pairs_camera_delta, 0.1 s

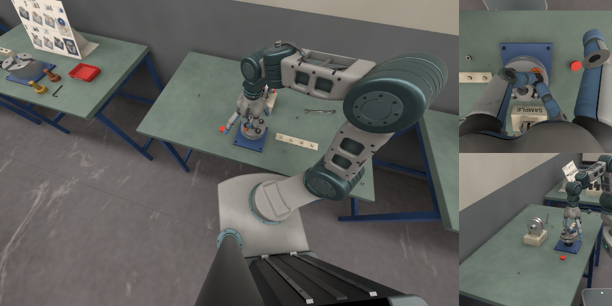R 77 -130 655, 0 42 91, -46 -81 37, 8, tips 0 -13 157, 103 0 153, 0 14 158, -102 0 153. Base. Camera 684, 0 -42 -91

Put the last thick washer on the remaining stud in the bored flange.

position x=+0 y=+5 z=+10 rotation rx=+0.1 ry=+0.0 rz=+0.0 grip=-8 thumb thumb_x=+0 thumb_y=+6 thumb_z=-3 index index_x=+0 index_y=+0 index_z=+0 middle middle_x=+0 middle_y=-8 middle_z=-4 ring ring_x=+0 ring_y=+0 ring_z=+0 | base forward=+0 left=+0 turn_left=+0.0
